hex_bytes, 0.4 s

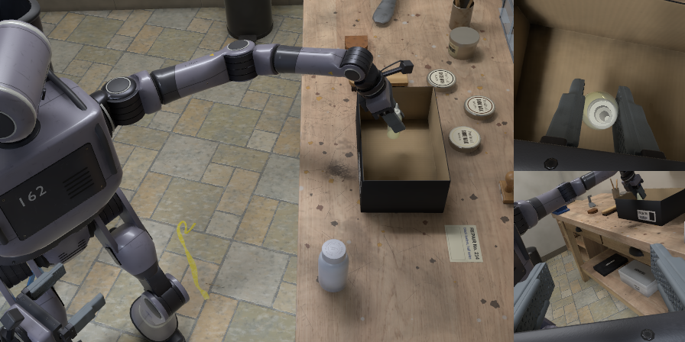R -397 992 612, 60 7 79, 79 6 -61, 94. L 257 1128 1124, 50 86 -3, -6 0 -100, 30. Camera 1233, -6 75 66, 100 7 0

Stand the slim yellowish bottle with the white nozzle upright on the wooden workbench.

800800800800800800000820A774667D280784AFEA
